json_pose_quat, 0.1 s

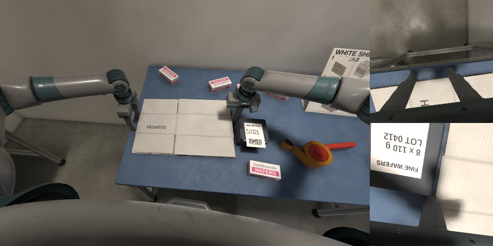R 596 -167 801, 1 1 -100, -9 100 1, 0. L 522 311 793, -1 0 -100, 100 9 0, 80. Base. Head 8 58. Camera 125 10 1475, 52 7 -85, 14 -99 0
{"right": {"position": [0.596, -0.167, 0.801], "rotation": [0.003, -0.043, 0.999, 0.004], "gripper": 0.000}, "left": {"position": [0.522, 0.311, 0.793], "rotation": [0.003, -0.676, -0.737, 0.001], "gripper": 0.080}, "base": [0.000, 0.000, 0.000], "head": [0.139, 1.011]}

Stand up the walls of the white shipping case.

{"right": {"position": [0.596, -0.164, 0.815], "rotation": [0.003, -0.043, 0.999, 0.002]}, "left": {"position": [0.522, 0.310, 0.793], "rotation": [0.002, -0.676, -0.737, 0.001]}}
